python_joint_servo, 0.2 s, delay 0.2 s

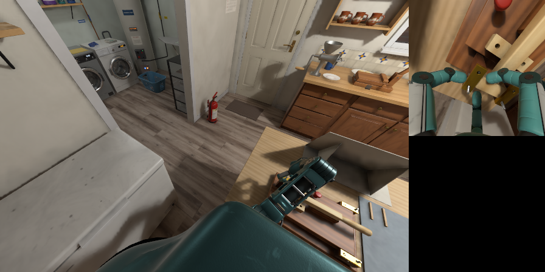R joints 113 39 82 15 -84 159, -111 -515 123, 0 0 -100, -2 100 0, 39, tips 0 -29 136, 24 14 136, -23 13 136. Torso joints 716. Base. Head -56 48. Camera 74 -66 749, 37 -55 -74, -83 -56 0
arm.servo_j([1.979, 0.684, 1.436, 0.268, -1.472, 2.780])
arm.gripper.move(0.039)
arm.move_thumb(0.000, -0.029, 0.136)
arm.move_index(0.024, 0.014, 0.136)
arm.move_middle(-0.023, 0.013, 0.136)
torso.move(0.716)
base.move(0.000, 0.000, 0.000)
head.move(-0.979, 0.839)

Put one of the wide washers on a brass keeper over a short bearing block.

arm.servo_j([1.979, 0.694, 1.447, 0.268, -1.494, 2.786])
arm.gripper.move(0.040)
arm.move_index(0.025, 0.014, 0.136)
arm.move_middle(-0.024, 0.015, 0.136)
